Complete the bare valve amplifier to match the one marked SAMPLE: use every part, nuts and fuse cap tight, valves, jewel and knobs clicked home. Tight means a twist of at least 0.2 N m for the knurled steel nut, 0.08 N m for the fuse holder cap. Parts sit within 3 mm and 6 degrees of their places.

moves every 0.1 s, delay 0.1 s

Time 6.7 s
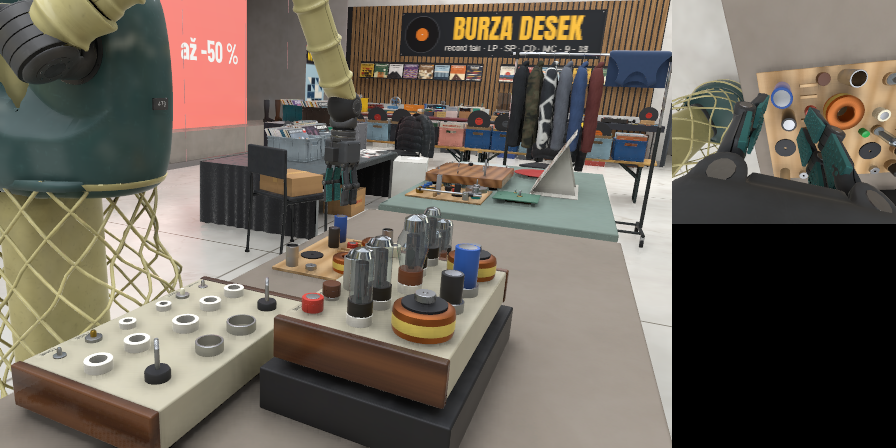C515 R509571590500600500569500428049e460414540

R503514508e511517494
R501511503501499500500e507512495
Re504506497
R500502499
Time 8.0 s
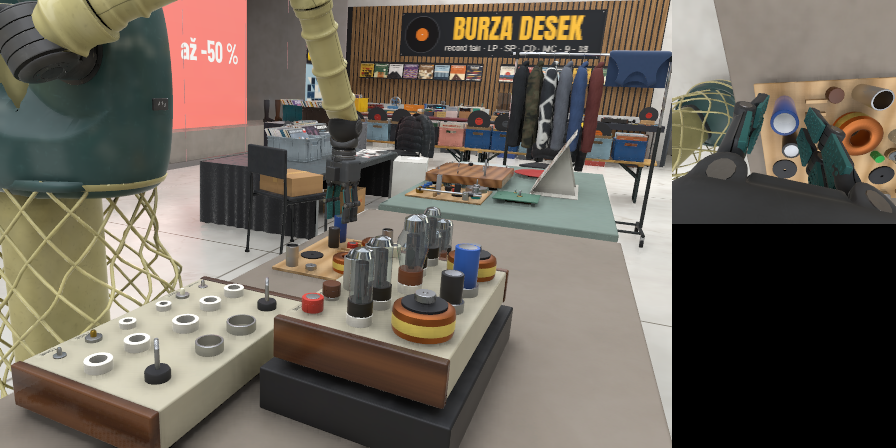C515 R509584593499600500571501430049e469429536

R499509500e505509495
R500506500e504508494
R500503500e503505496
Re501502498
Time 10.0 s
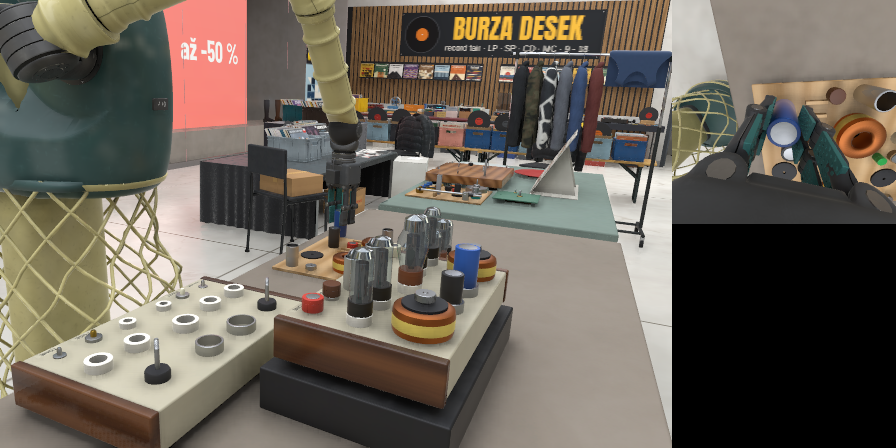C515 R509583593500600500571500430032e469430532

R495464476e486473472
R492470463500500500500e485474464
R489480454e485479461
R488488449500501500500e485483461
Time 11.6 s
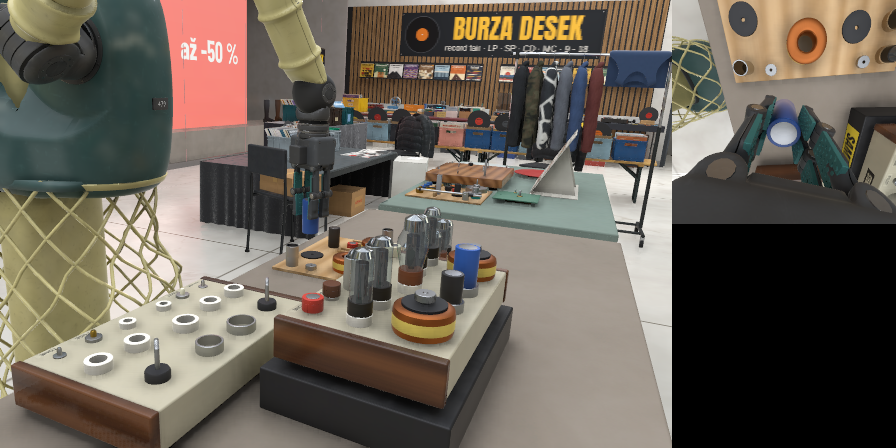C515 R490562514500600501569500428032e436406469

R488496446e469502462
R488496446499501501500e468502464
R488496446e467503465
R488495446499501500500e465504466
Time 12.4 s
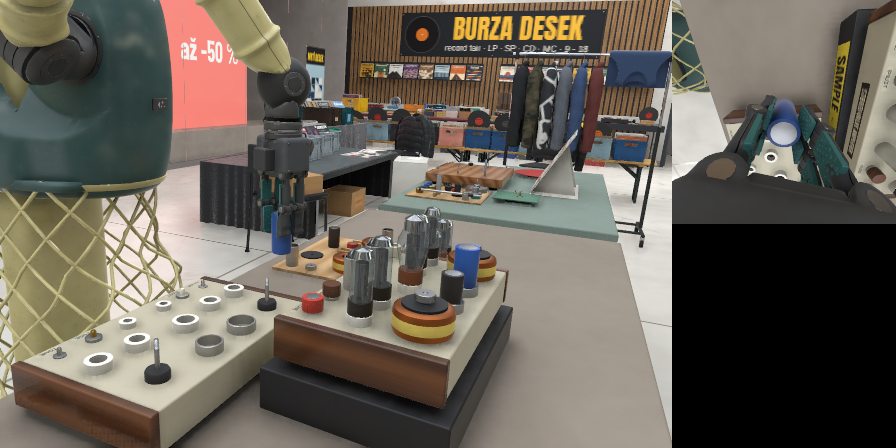C515 R479558467500600500568500426032e406409438

R490496447e466511475
R490496449e468510478
R490497453499501500500e472510482
R492502457e479511485
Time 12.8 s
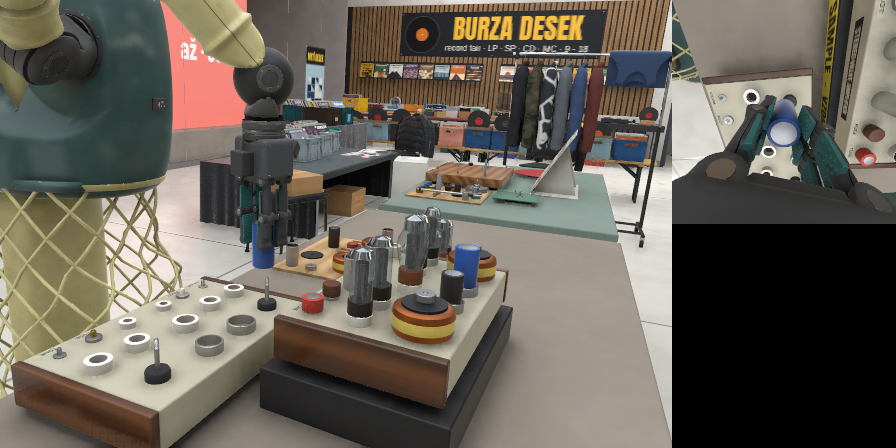C515 R474557445500600501567501426032e390415426

R493508464e486513487
R495513472e494513490
R496517480e500512492
R497517489e504510495
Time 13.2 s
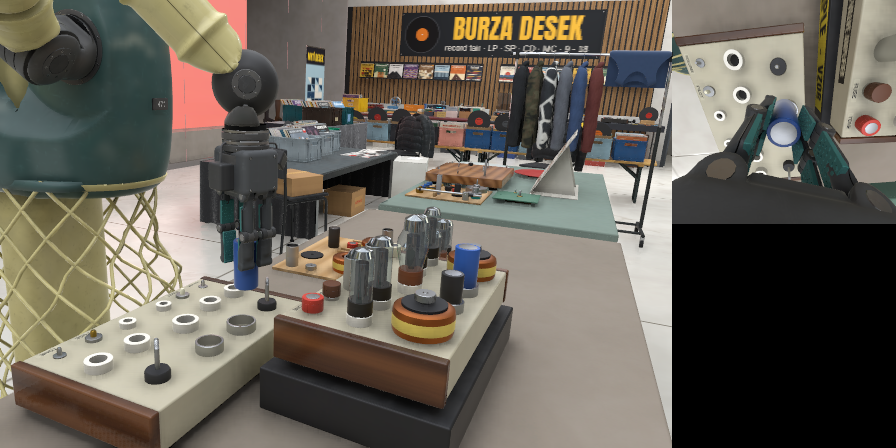C515 R470560429500600501567500425032e382420420

R498515495e506508497
R499511498e505506499
R500506499e503504499
R500502500e502502500
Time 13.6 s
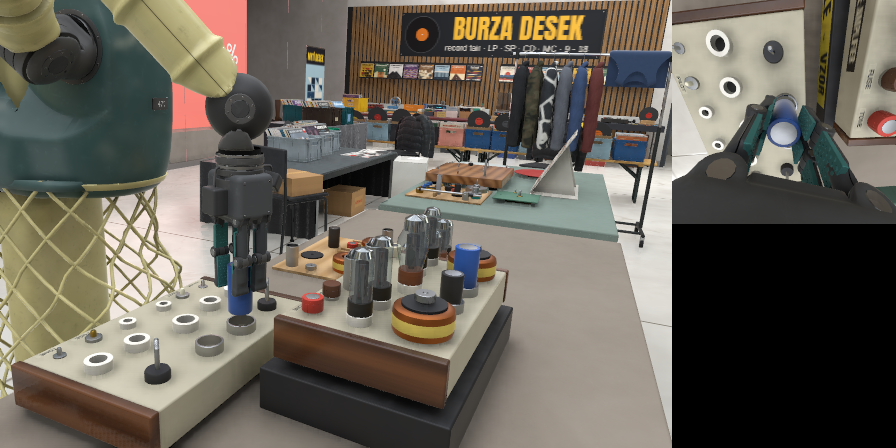C515 R469567425500600500567500425032e384424419

R500500501e501500500
Re501500500
hold
hold
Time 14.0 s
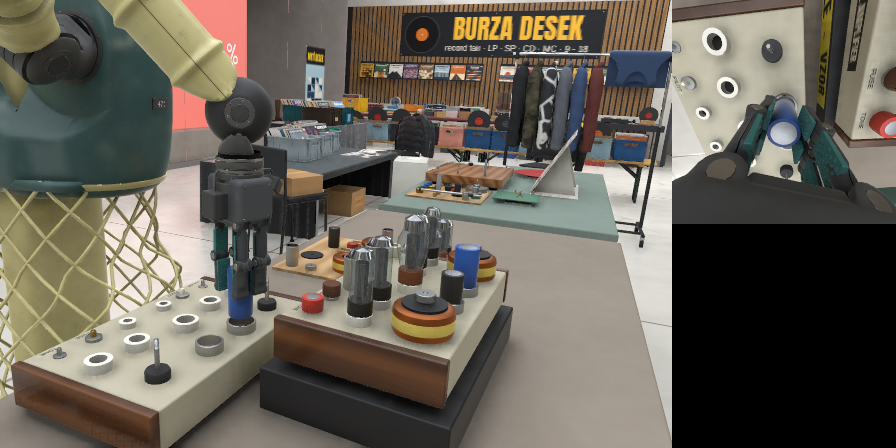C515 R469568425500600500567500425032e385424418

hold
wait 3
R500502501
R501505501
R501506501
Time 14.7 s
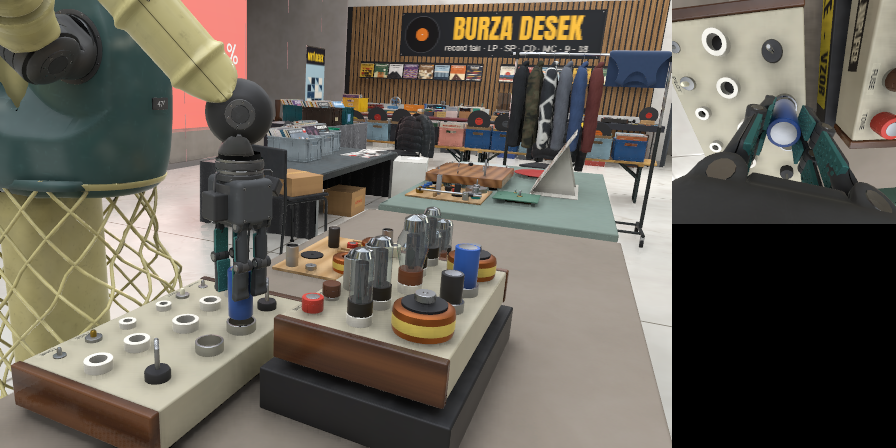C515 R469569425500600500567500425032e385425418

R500506500
hold
R500500501
hold
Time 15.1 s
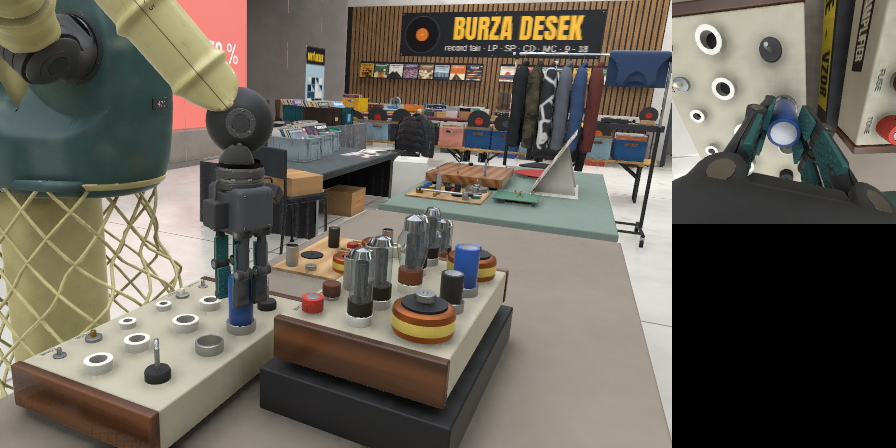C515 R469571425500600500567500425032e387426418

hold
R500502501
R500505501
R500506501
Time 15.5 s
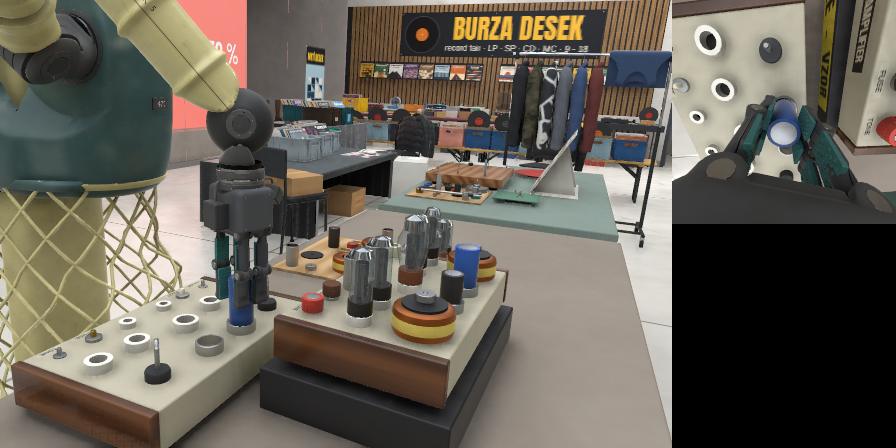C515 R469572425500600500567500425032e387426418

R500505501
hold
hold
hold
R500500500500500500514
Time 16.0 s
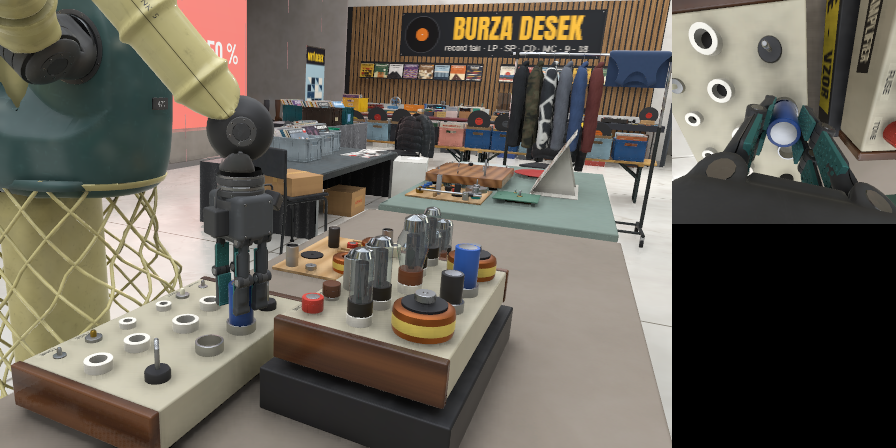C515 R469574425500600500567500425032e389427418

hold
hold
R500499501
hold
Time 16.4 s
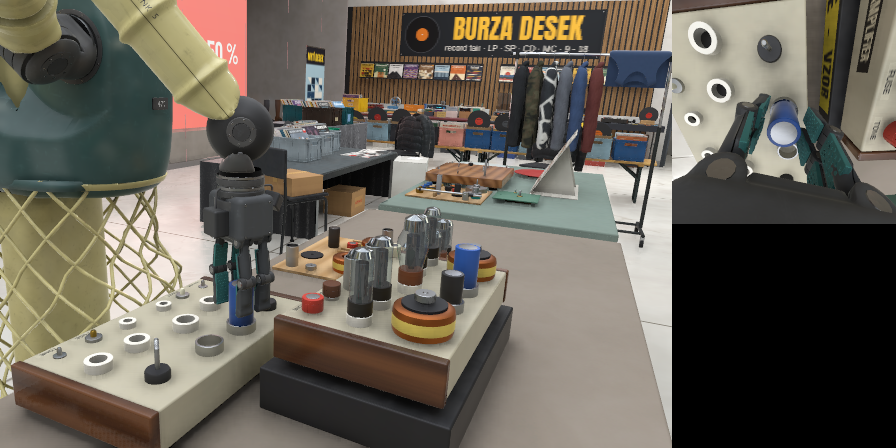C515 R469574425500600500567500425046e389427418

hold
hold
R500493501e495499499
R500486501e491495500
R499477501e487491501
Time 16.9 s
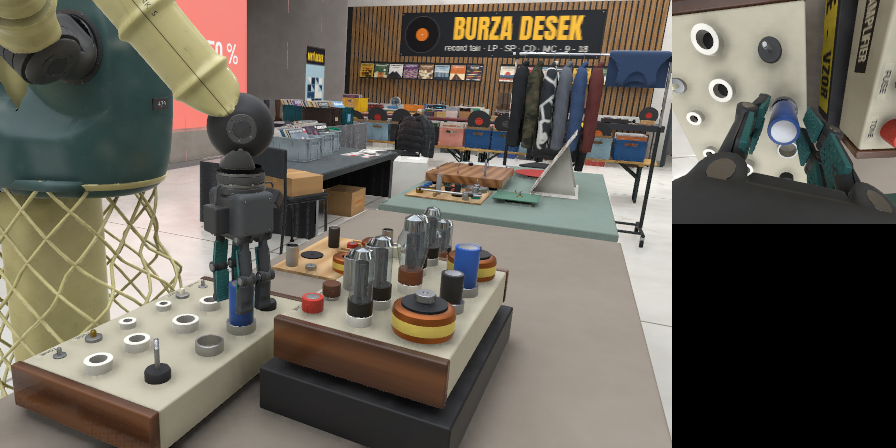C515 R469572425500600500567500425046e388427418

R499471502e485487503
R502466510e488483506
R504466522e493480510
R508474537e507480516
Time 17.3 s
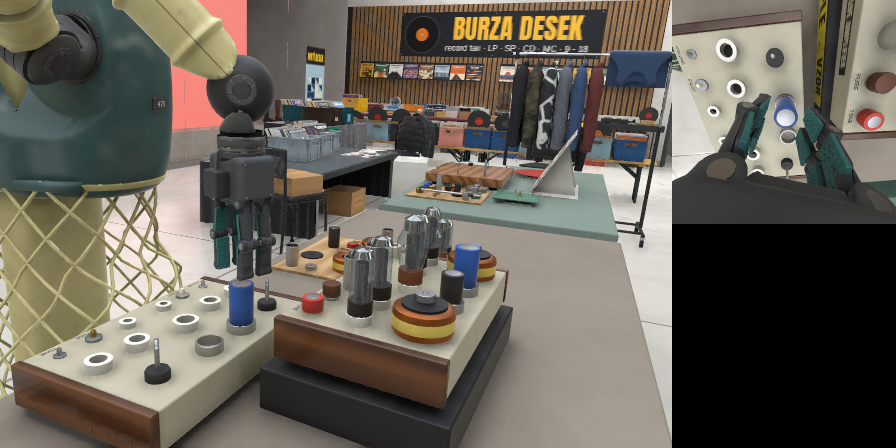C515 R470559428501600500567500425046e382421420

R511486548e521482520
R513498553e532485522
R512505554e537489523
R511508555e538491524
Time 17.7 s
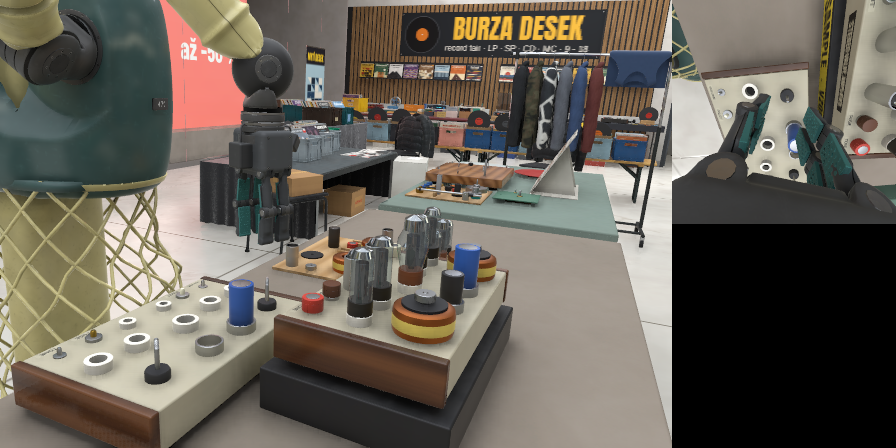C515 R475555448500600500567500425046e389413428

R511507555e538493526
R512507555e538494528
R512507556501500500503e538495531
R511507555500500500503e537495532
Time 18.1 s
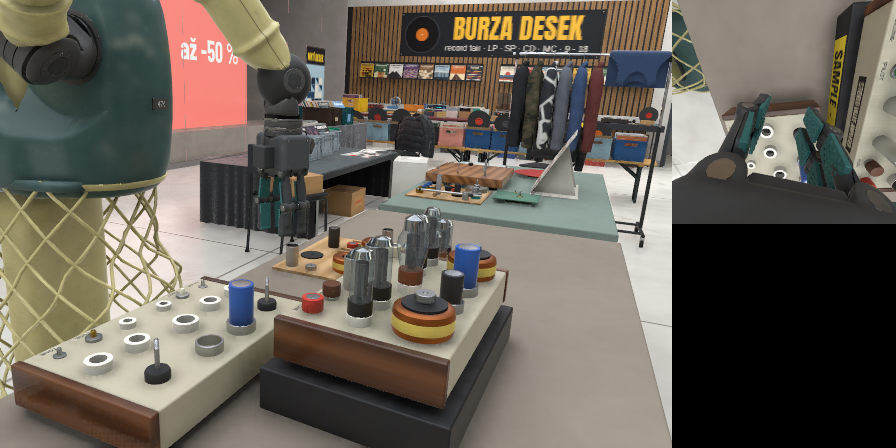C515 R480558471500600499567500425047e407409439

R510507555500501500496
R510507554
R511507555
R512507555e532501536
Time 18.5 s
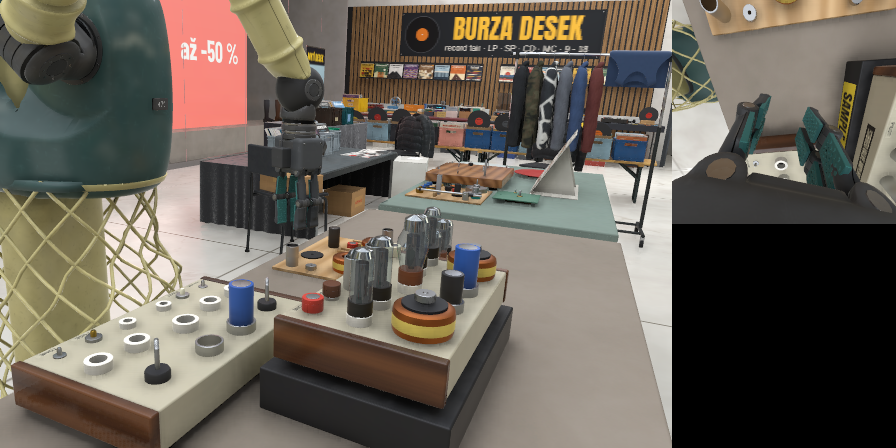C515 R485561494499600499566500425045e424406455

R512507556e531503536
R511507555
R511508555
R512508555e526506539
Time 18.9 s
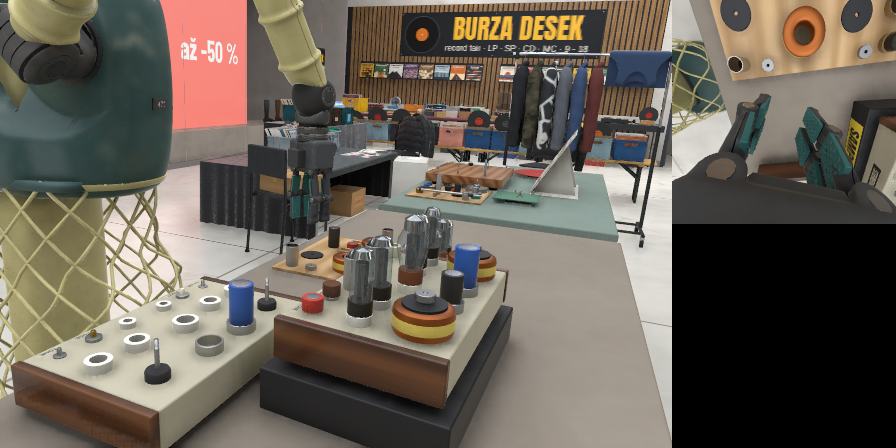C515 R491564518499600499566500425045e438406473

R512507555
R511507555
R511507554
R511507555e520511537
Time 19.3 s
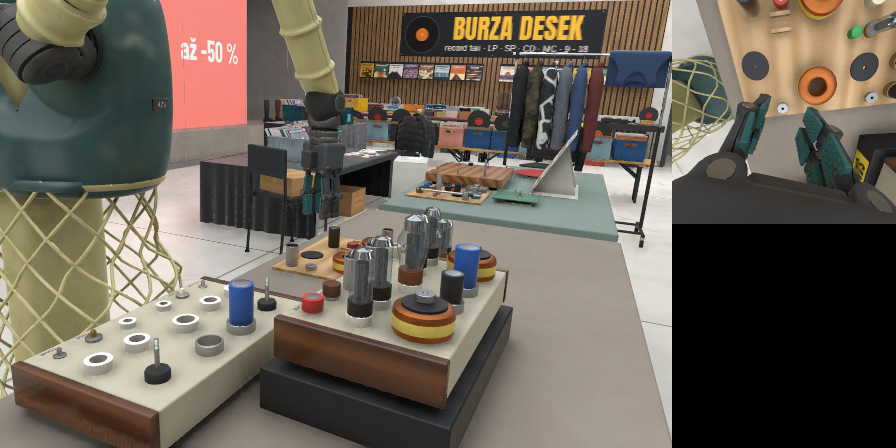C515 R497567541499600499566500425045e450409491

R512507554e519513535
R512508552e517513536
R510510549
R509513543
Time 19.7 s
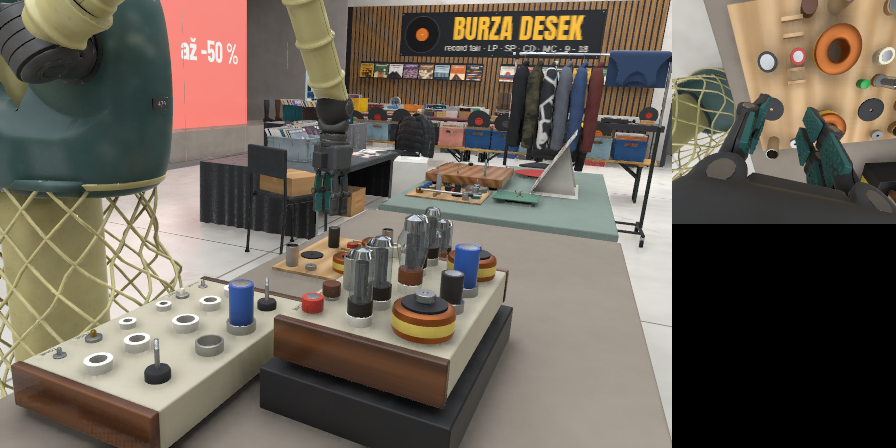C515 R502571564499600499566500425045e459414508

R507516535
R505517524
R503516516
R501514509
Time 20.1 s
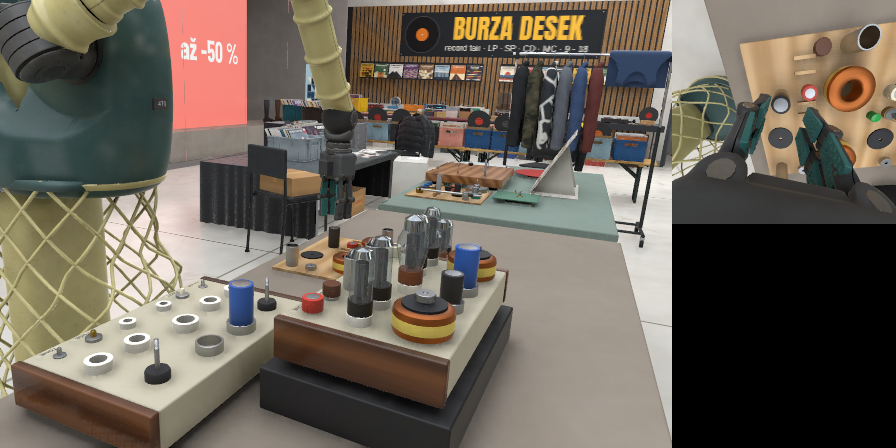C515 R505578578499600499566500425045e465421521

R500510504
R500505501
R500502500
hold
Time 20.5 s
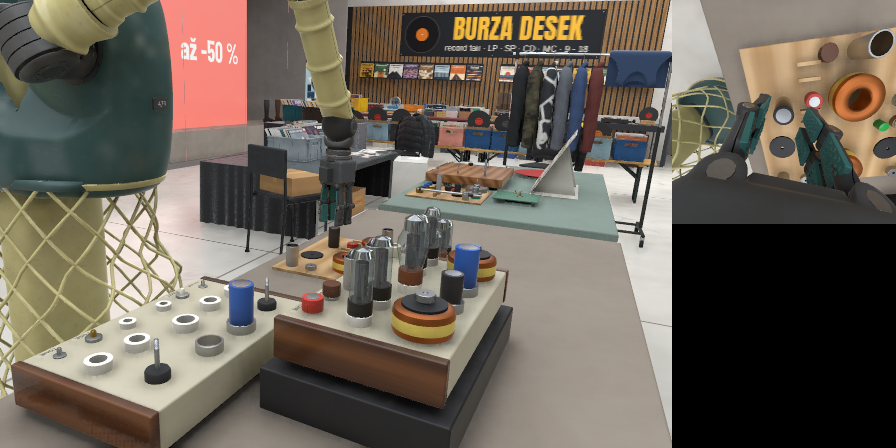C515 R505581579500600499566500425045e466424524

hold
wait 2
R500500499
Re500501495
hold
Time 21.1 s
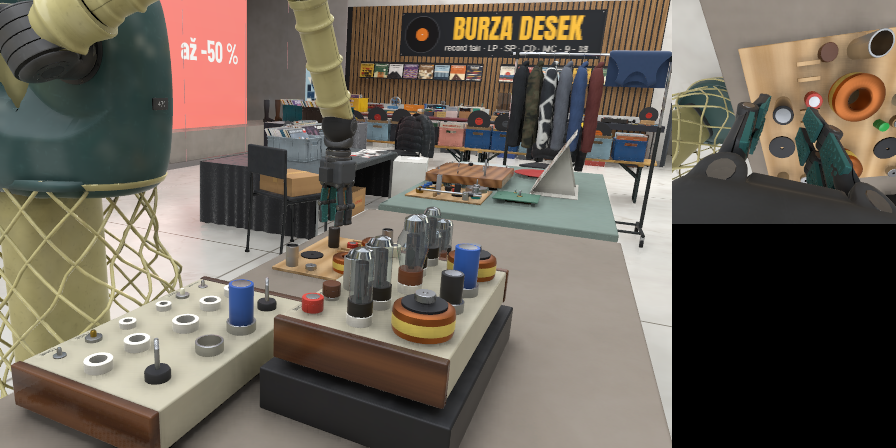C515 R506582579500600499566500425045e467424524

hold
hold
hold
R499505500
R499511500
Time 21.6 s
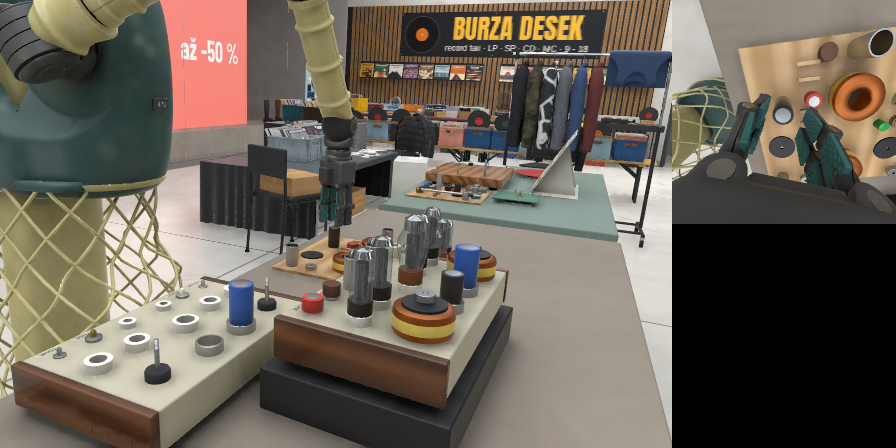C515 R505582579500600500566500425045e467425523

R499515500
R500516500
R500514501
R499511501
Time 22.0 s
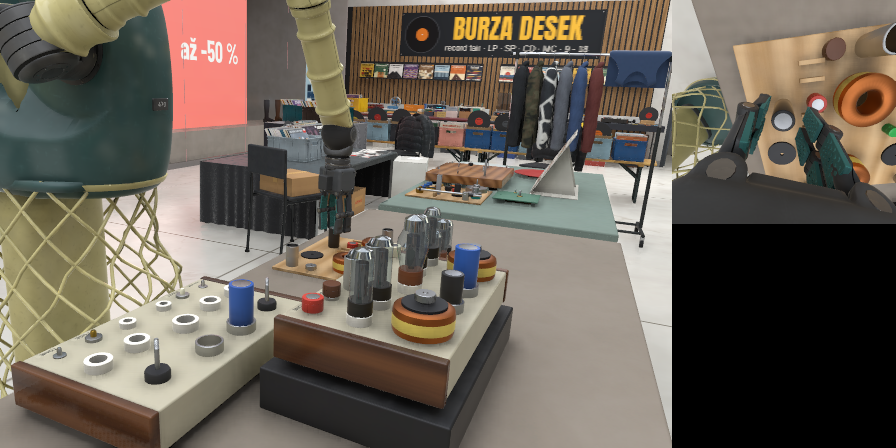C515 R505587579500600499566500425045e469428526

R500508500
R500505500
R500502500
hold
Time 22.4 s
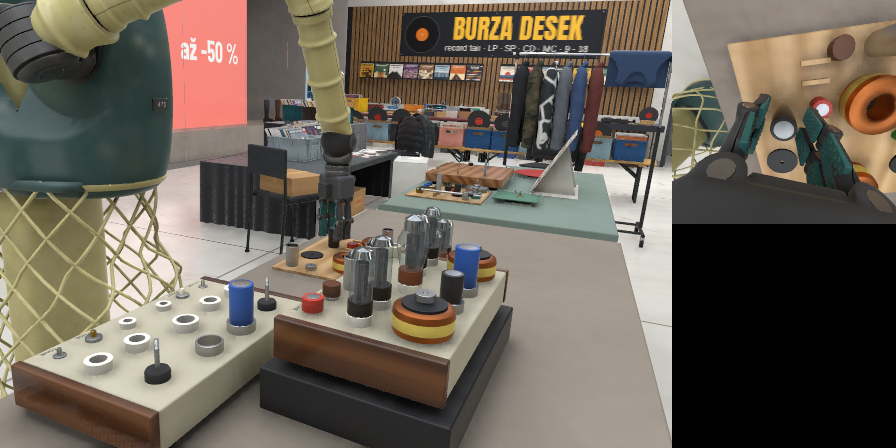C515 R505591579500600500566500425045e470431528

R500500500
R500500500500500500460
R500500500500500500460
R500500500500500500460
R500500500500500500473
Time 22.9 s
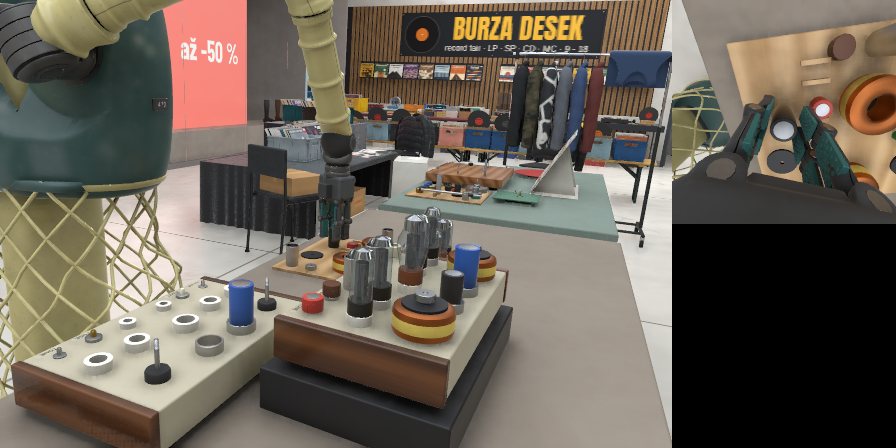C515 R505591579500600500566500425027e470431528

hold
hold
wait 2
R500493500
R500486500
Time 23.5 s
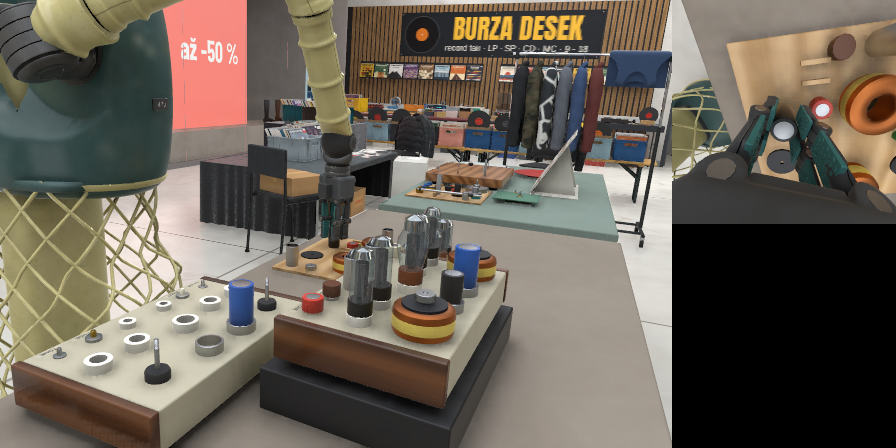C515 R505591579500600500566500425027e470431528

R498479496
R496475490e491482481
R495472480
R494472470
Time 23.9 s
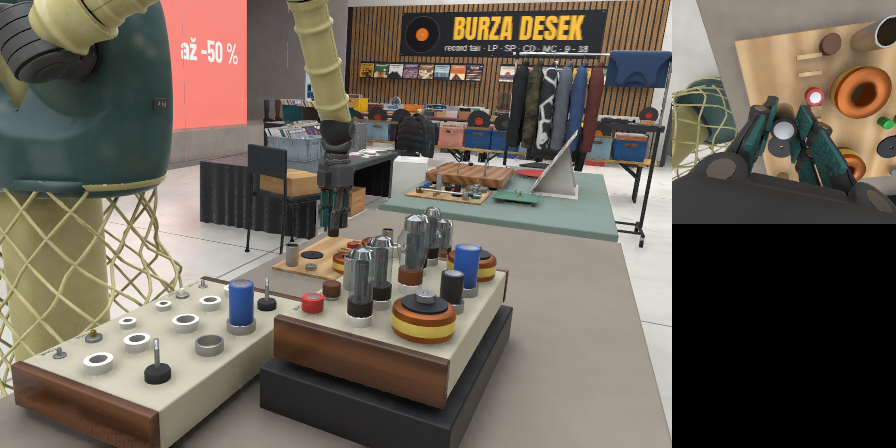C515 R504582576500600499566500425027e467425524

R491478459
R489485453e485484460
R489489449500500500500
R489492447
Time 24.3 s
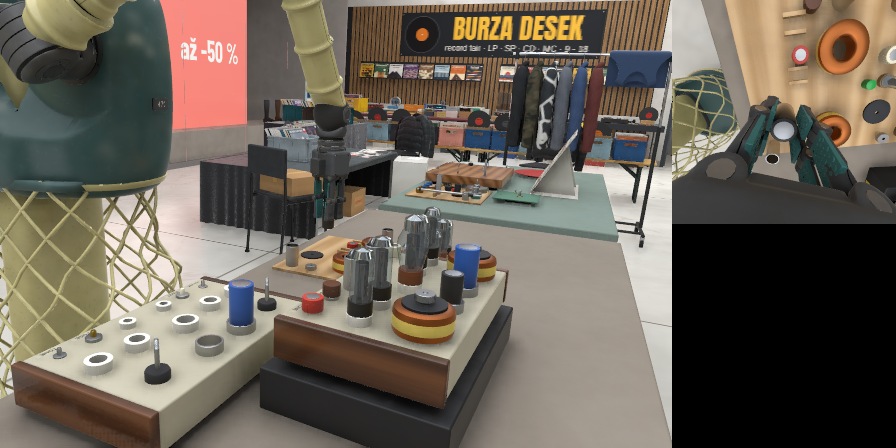C515 R500573558500600500566500425027e460416509

R488492447
R487491447e480490457
R488491448
R488491447
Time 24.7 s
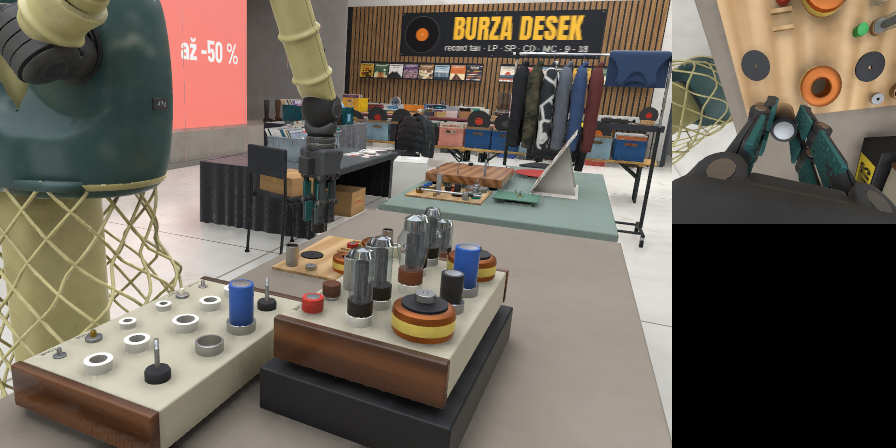C515 R494570536500600500566500425027e451410492

R488491447
R487491448e473495457
R487492447
R487493447
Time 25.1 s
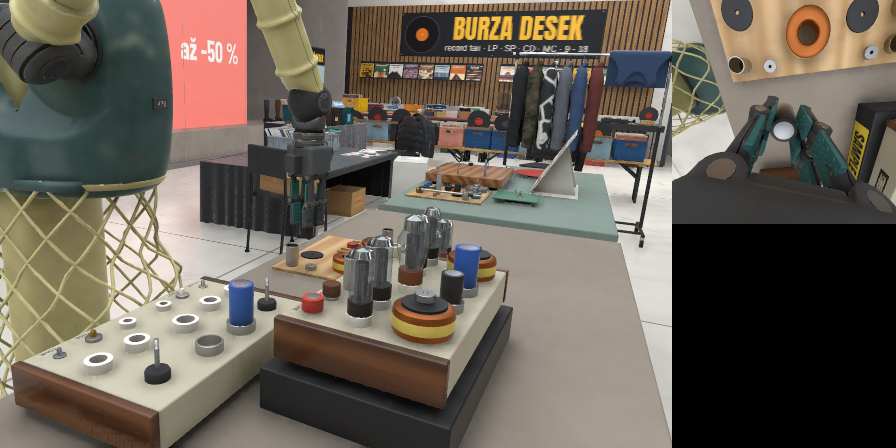C515 R488566513500600500566500425027e440407474

R487492448e468498460
R487491449e466500460
R488491449e465501462
R488493449e464502465
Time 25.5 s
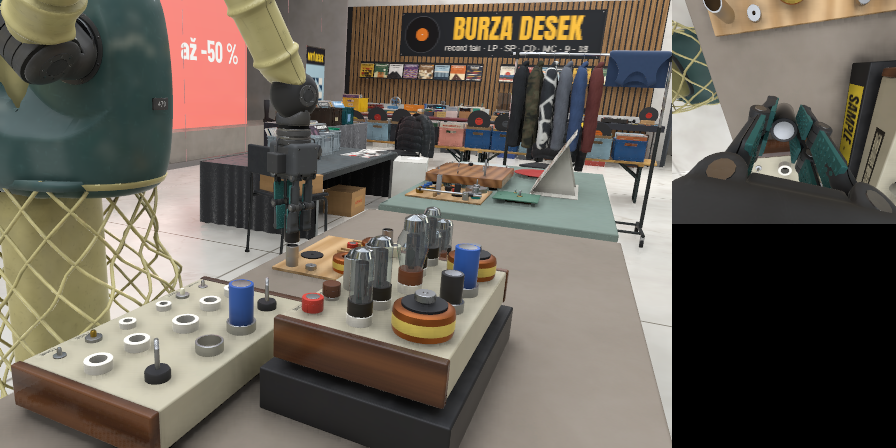C515 R482563490500600500566500425027e425406456

R488493448499501500500e463503467
R488492448
R489491448
R490491447
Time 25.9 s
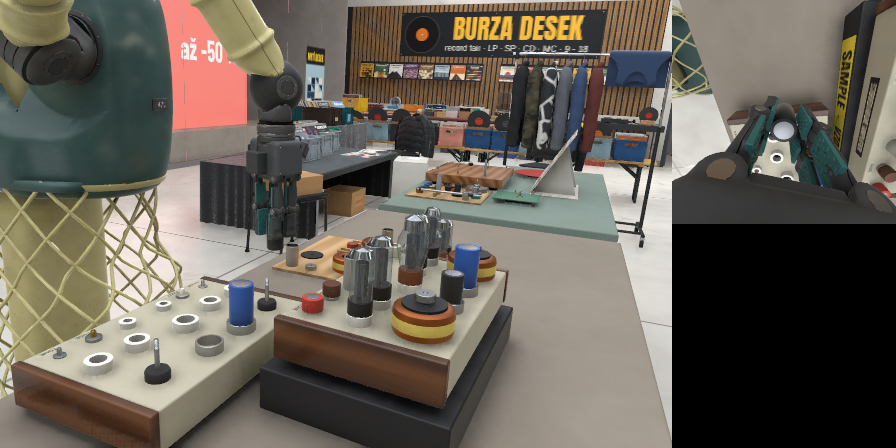C515 R476560468500600500565500424027e408408441

R490492448e462509472
R489491448e460511472
R488491448
R489491447
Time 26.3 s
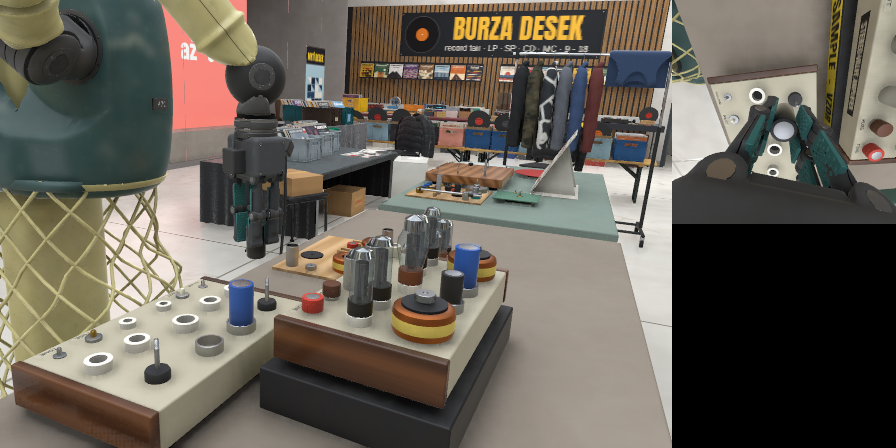C515 R471556445500600500565500424027e390412429

R489491448e466511482
R489492449e468512483
R488497451e475513486
R489504456e482514488
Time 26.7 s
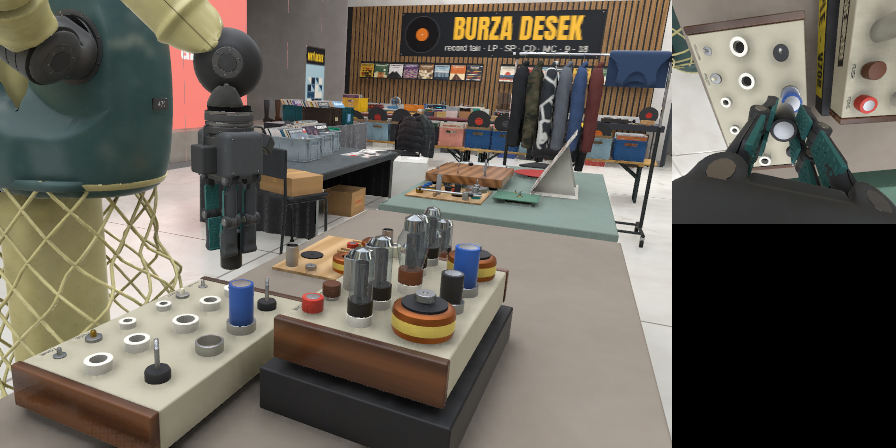C515 R465553423501600500565500424027e374417420

R492515464e491517488
R495522474
R498526486499501500500
R499525495
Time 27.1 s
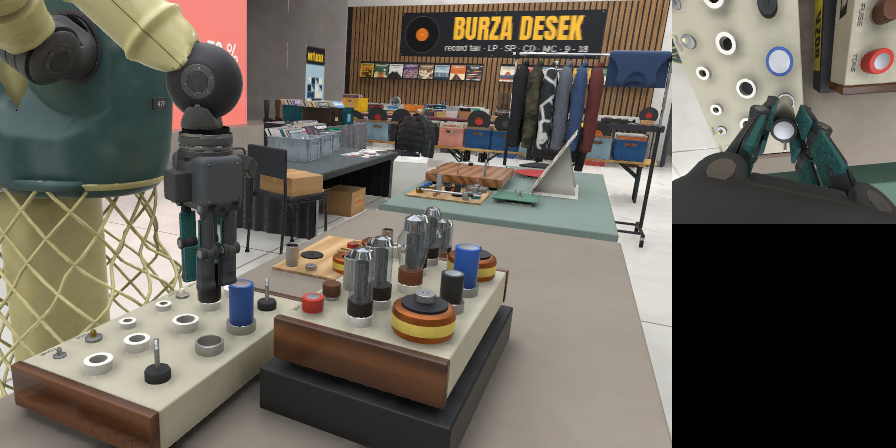C515 R461561409500600500565500424027e369424415

R500521500500500500500
R500517501e507510497
R501512501e505508497
R500508501e503505498
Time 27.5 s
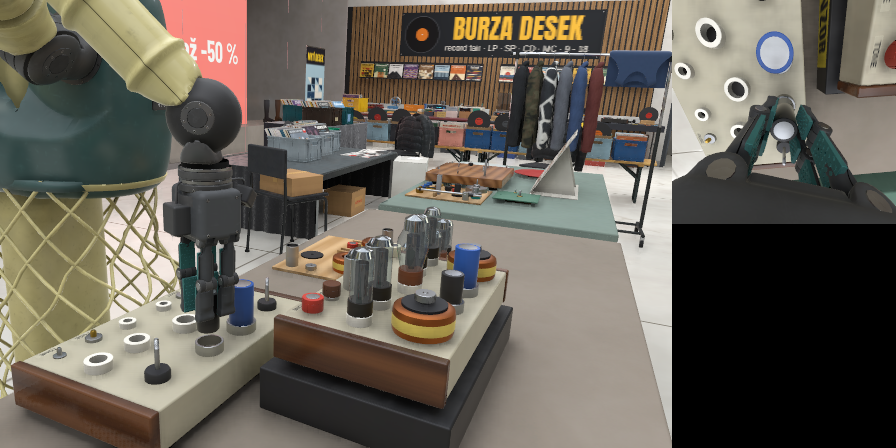C515 R461570408500600500565500424027e374429414

R500503501
hold
hold
hold
hold
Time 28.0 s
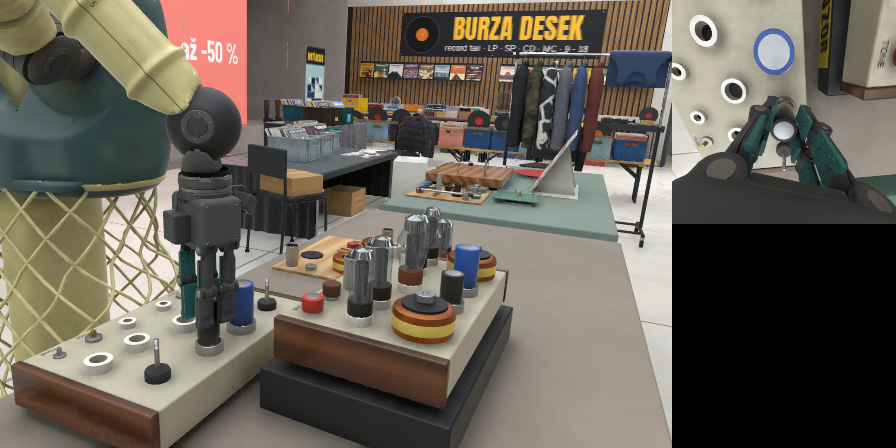C515 R461571408500600500565500424027e375430413

hold
hold
R500499502
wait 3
R501502501
R501504501
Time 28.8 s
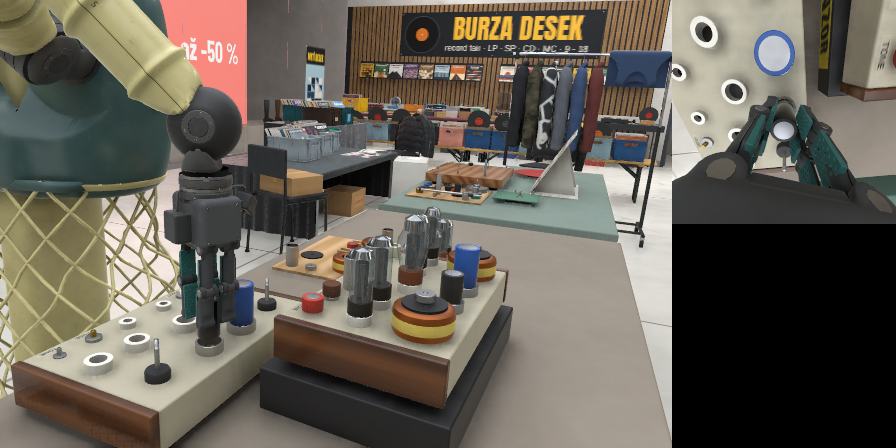C515 R461571409500600500565500424027e375430413

R501506501
R500505500
hold
R500500501
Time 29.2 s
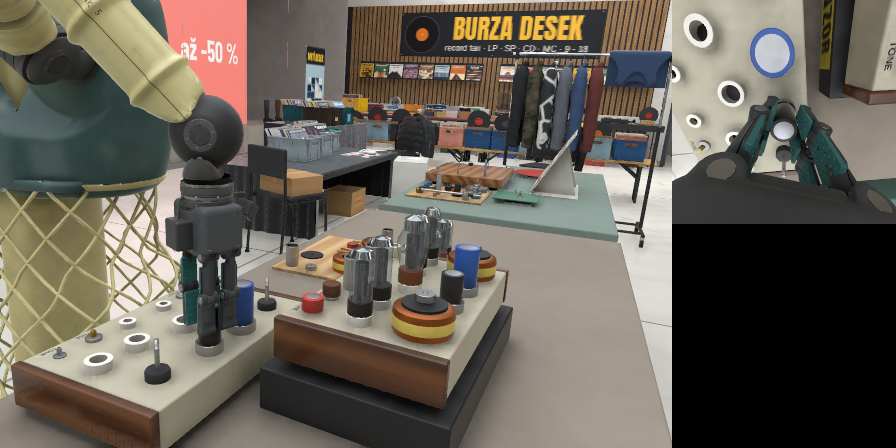C515 R461574409500600500565500424027e377431413

hold
hold
R500502500
R500505500
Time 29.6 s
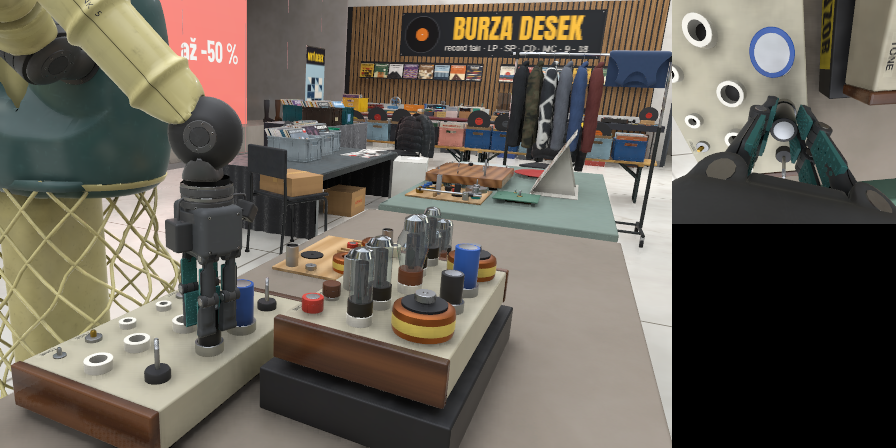C515 R461574409500600500565500424027e377431413

R500506501
R500505501
hold
hold
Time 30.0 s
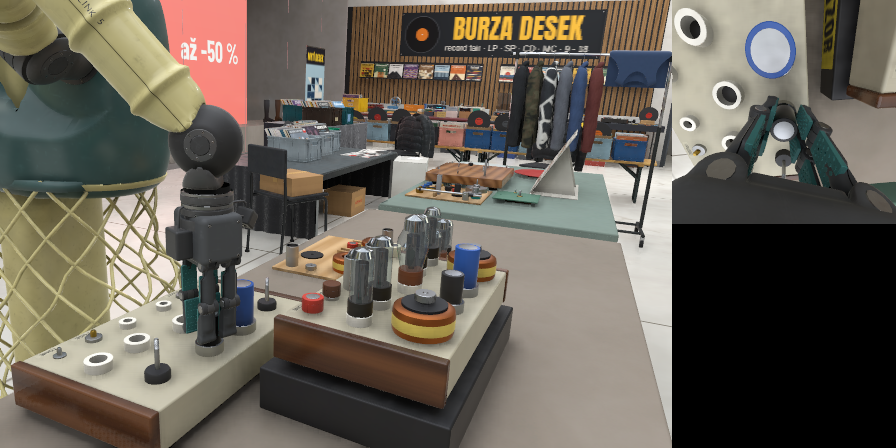C515 R461577409500600500565500424027e378432413

hold
R500500501500500500515
hold
hold
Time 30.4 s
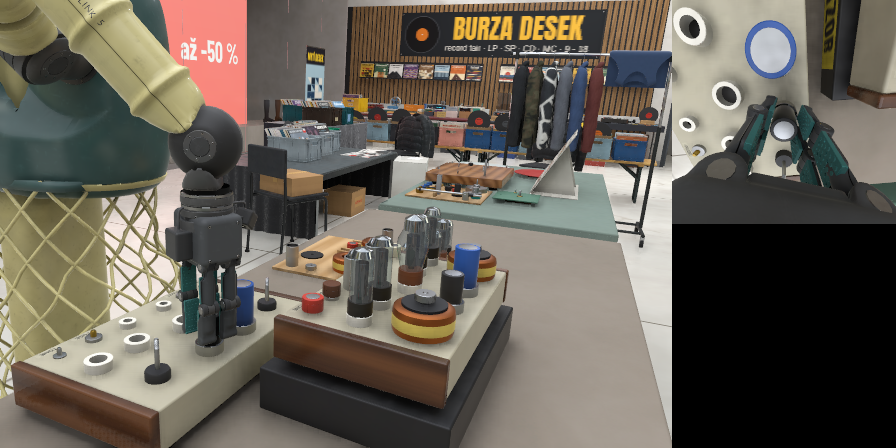C515 R461577409500600500565500424039e378432413

hold
R500499500
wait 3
R500493501
R500485501e492494501
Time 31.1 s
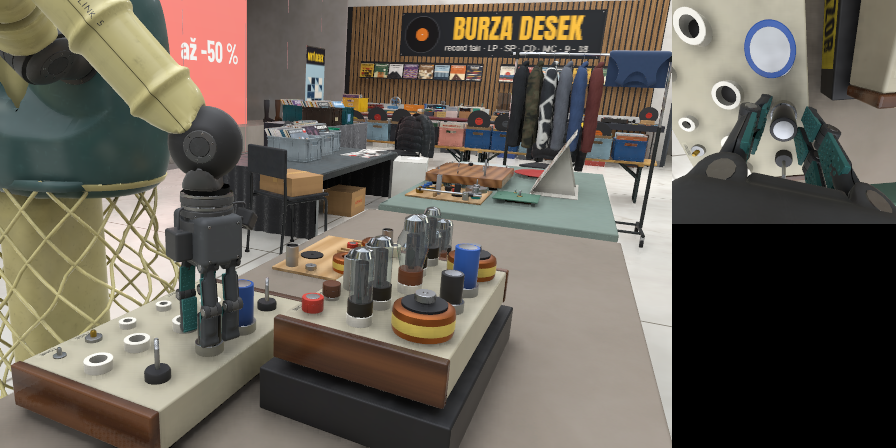C515 R461577408500600500565500424042e378432413

R500477502e488490502
R500472505500500500503e488487504
R506468515500501500500e494480509
R511469527500502500506e503479512
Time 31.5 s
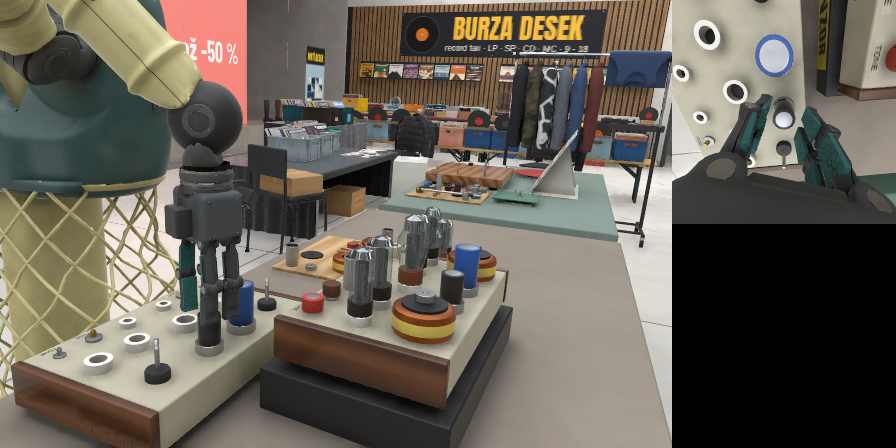C515 R462568409500600500565500424044e374428414

R517479539499503501500e517479516
R520492548500504501504e531483518
R522501552500504500500e538487520
R522505552500504500505e540489521
